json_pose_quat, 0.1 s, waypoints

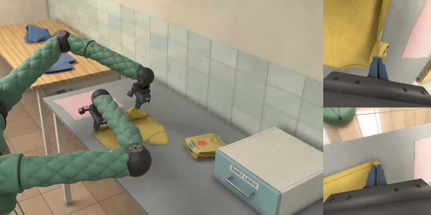R 550 280 41, -11 36 -93, -28 88 38, 5. L 778 339 101, -11 36 -93, -28 88 38, 2. Base. Camera 364 -1455 1020, 26 85 -45, 96 -29 1
{"right": {"position": [0.550, 0.280, 0.041], "rotation": [0.029, 0.148, -0.970, -0.189], "gripper": 0.005}, "left": {"position": [0.778, 0.339, 0.101], "rotation": [0.027, 0.150, -0.970, -0.189], "gripper": 0.002}, "base": [0.000, 0.000, 0.000]}

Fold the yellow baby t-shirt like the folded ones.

{"right": {"position": [0.553, 0.271, 0.043], "rotation": [0.032, 0.143, -0.965, -0.218], "gripper": 0.006}, "left": {"position": [0.786, 0.315, 0.099], "gripper": 0.006}}
